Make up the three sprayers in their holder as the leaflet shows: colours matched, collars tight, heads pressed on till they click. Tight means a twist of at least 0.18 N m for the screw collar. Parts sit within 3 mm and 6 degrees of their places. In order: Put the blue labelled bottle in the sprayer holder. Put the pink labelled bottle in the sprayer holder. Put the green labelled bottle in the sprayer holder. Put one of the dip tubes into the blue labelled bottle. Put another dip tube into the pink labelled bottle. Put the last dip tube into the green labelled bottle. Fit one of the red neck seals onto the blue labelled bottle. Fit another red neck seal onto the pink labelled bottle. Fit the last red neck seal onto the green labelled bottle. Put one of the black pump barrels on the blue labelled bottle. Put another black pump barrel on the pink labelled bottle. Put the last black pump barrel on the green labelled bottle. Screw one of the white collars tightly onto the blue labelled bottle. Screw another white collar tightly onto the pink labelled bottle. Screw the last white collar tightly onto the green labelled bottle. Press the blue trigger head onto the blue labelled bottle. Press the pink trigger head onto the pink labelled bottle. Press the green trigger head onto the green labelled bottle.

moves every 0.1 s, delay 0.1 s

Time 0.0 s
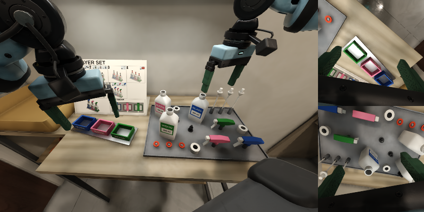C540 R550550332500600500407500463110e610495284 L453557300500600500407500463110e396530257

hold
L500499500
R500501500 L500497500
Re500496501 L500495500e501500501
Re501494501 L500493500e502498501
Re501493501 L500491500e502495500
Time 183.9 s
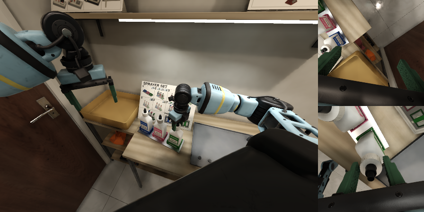C540 R523620344500600499569500572046e597568321 L443563325500600500407500463110e395536271

R500500500500473500460
R500500500500487500460
R500500500500496500460
R500500500500500500500
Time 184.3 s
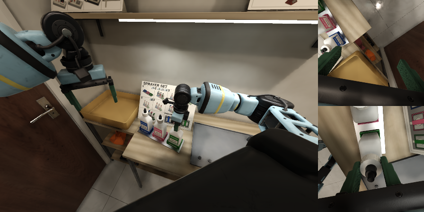C540 R523620344500600499541500591037e597567322 L443563325500600500407500463110e395536271

R500500500500507500500
R500500500500524500500
R500500500500539500500
R500500500500548500500
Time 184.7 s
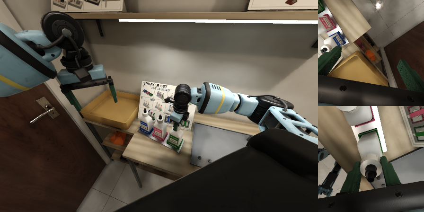C540 R523620344500600499562500579037e597567321 L443563325500600500407500463110e395536271

R500500500500552500500
R500500499500553500500
R500500499500554500500e500501499
R500500500500554500500
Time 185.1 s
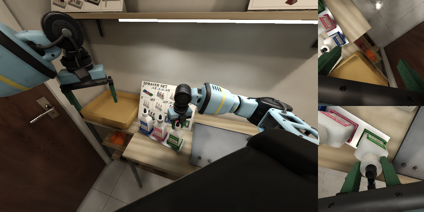C540 R523620344500600500599500512037e597569321 L443563325500600500407500463110e395536271

R500500500499554500500
R500501500499554500500
R500501500500554500500
R501500500500554500500
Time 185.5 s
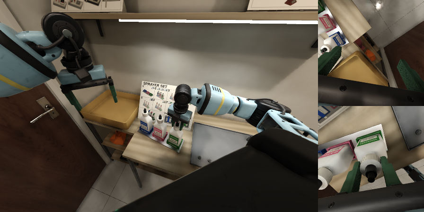C540 R523620345500600500569501428037e597572320 L443563325500600500407500463110e395536271

R501500500500553500500e500502500
R500500500500553500500
R500500500499554500500
R500500500499554500500
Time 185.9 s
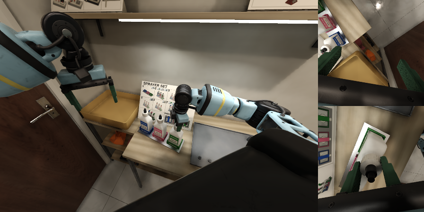C540 R524620344500600501505501400037e597572320 L443563325500600500407500463110e396536271

R500500500500554500500
R499500499500554500500
R499500499500554500500e498503500
R499500500499553500500
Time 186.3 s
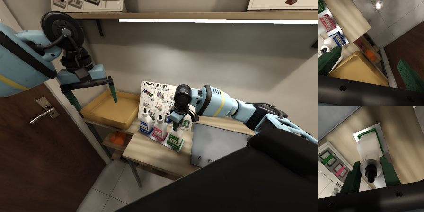C540 R524620344500600501430501429037e596575319 L443563325500600500407500463110e395536271

R499500500499553501500
R500500499500554501500
R500500499500554500500
R500500500500554500500
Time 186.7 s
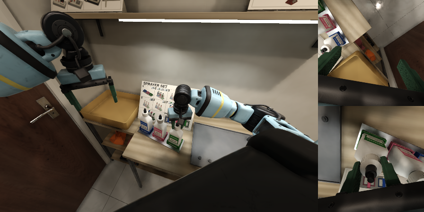C540 R523620344501600501401501512037e595578319 L443563325500600500407500463110e395536271

R500500500500554500500e499504498
R501501500500554501500
R501501500500553501500
R501501500500554500500
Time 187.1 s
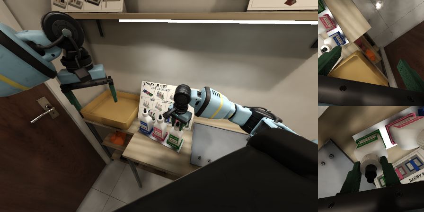C540 R524621345500600500441500581037e594581318 L443563325500600500407500463110e395536272

R500500500500549500500
R500500499500540500500
R500500499500527499500e499502500
R500500499500513500500
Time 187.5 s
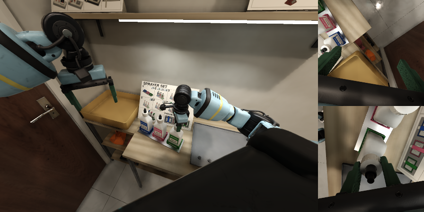C540 R524621344500600500494500600037e593584317 L443563325500600500407500463110e395536271

hold
hold
R500500500499500500514
R500500500499500499509
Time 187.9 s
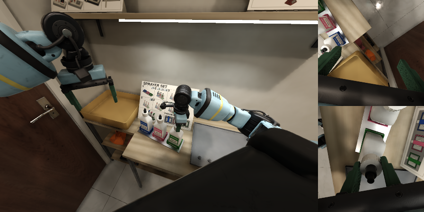C540 R524620344500600500500500600043e594584317 L443563325500600500407500463110e395536271

hold
R500500500500500500500
R500500500500499500500
R500500500500487500500
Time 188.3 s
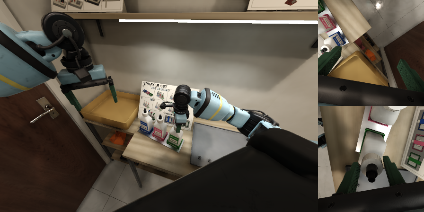C540 R524621344501600499500501600046e593584317 L443563325500600500407500463110e396536271

R500500501500472500500
R500499501500461500500
R500500500500455500500
R500500499500454501500
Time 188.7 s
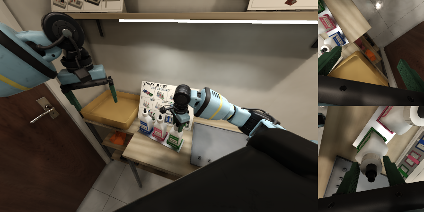C540 R524620344501600500448501585046e594582318 L443563325500600500407500463110e395536271

R500500499500453501500
R500500500500453500500
R500500501500454500500e502491503
R500500500500460500500
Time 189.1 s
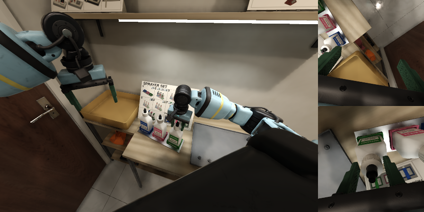C540 R524620344500600500408500539046e595580318 L443563325500600500407500463110e395536272

R500500500500470500460
R500500500500483500460
R500500500500494500460
R500500500500499500490
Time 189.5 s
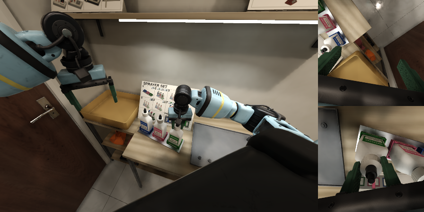C540 R524620344500600500400500502037e596578319 L443563325500600500407500463110e395536271

R500500500500501500490
R500500500500513500490
R499500501500529500500
R499500501500540500500
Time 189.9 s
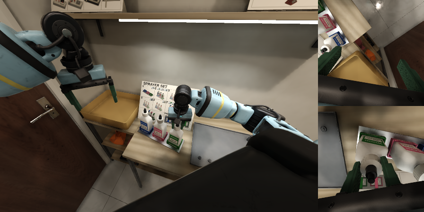C540 R524620344500600500401500516037e596578319 L443563325500600500407500463110e395536271

R500500500500545500500
R500500500500542500500
R500500500500536500500e499502500
R500500500500530500500
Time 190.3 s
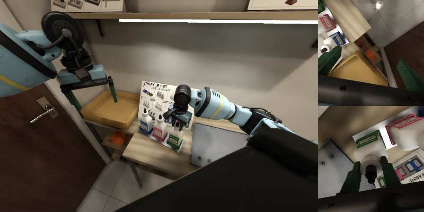C540 R523620344500600500430500571037e594581318 L443563325500600500407500463110e395536271

R500500500500524500500
R500500500500519500500
R500500500500515500500
R500499500500510500500
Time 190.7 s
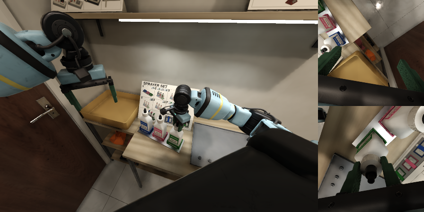C540 R523620344500600500457500590037e594582318 L443563325500600500407500463110e396536271

hold
hold
hold
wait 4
R500499500500507500500
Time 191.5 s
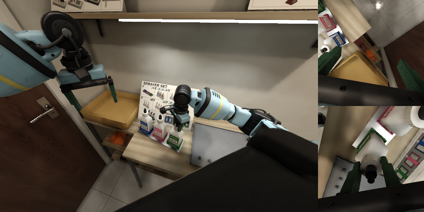C540 R523620344500600500462500593037e594582318 L443563325500600500407500463110e395536271

R500499499500512500500
R500499499500509500500
hold
hold
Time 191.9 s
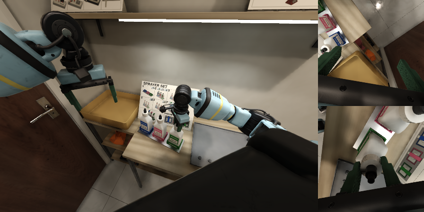C540 R523620344500600500472500596037e594582318 L443563325500600500407500463110e396536271

R500499500500501499515
R500499500500501499510
hold
hold
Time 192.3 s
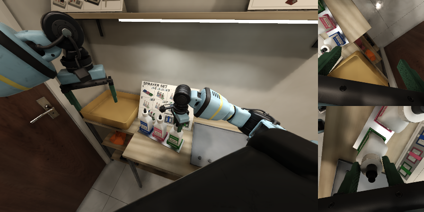C540 R523620344501600500473500596047e593582318 L443563325500600500407500463110e395536271

R500500500499497500500
R500500500499483500500
R501500500500468500500
R501500500500458501500
